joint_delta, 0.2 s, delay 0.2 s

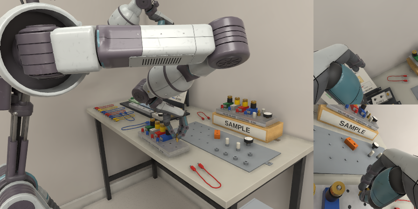R joints 105 34 -121 127 -134 99 -41, 536 -129 927, 2 -9 -100, 78 -63 7, 0, tips 22 48 153, 33 66 153, 9 70 155. L joints 91 35 -45 102 52 -105 45, 752 159 1326, 0 0 -100, -100 0 0, 119, tips 22 14 152, 30 -130 154, 6 -130 154. Torso joints 534. Camera -126 -869 1372, 58 76 -29, 78 -62 -7

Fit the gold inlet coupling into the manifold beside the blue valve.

R486467513505517527528500t498504499i499498499m500494497
